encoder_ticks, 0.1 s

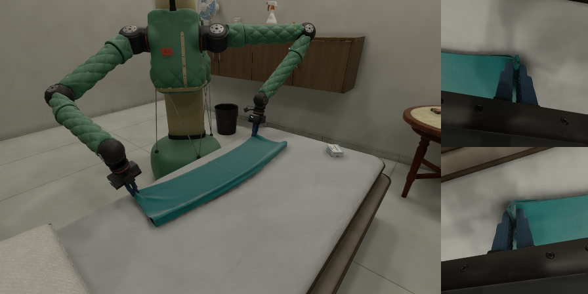R joints 62 32 -82 79 82 -78 2, 821 -124 27, -16 17 -97, -67 71 23, 7. L joints 52 98 -112 138 36 -36 102, 282 454 29, 16 -17 -97, -64 73 -24, 7. Torso joints 375. Camera 1639 199 614, -90 3 -44, 4 100 -2
2758,2410,1117,2946,2978,1157,2065,7,2644,3166,769,3618,2457,1633,3209,7,375

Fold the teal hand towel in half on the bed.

2758,2405,1117,2940,2978,1156,2064,6,2643,3166,771,3616,2462,1634,3205,5,375
